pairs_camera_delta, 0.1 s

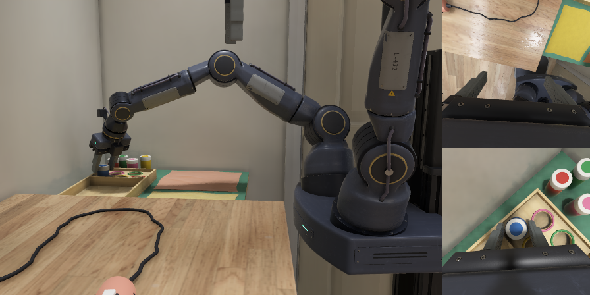R -364 60 1402, -36 79 49, 69 -13 71, 46. L 22 -198 805, 0 98 18, -5 -18 98, 110. Base. Camera 362, 0 -98 -17

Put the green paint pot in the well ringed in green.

R: position x=+0 y=-12 z=-2 rotation rx=+0.0 ry=-0.1 rz=+0.1 grip=+6 | L: position x=+0 y=+0 z=+0 | base forward=+0 left=+0 turn_left=+0.0
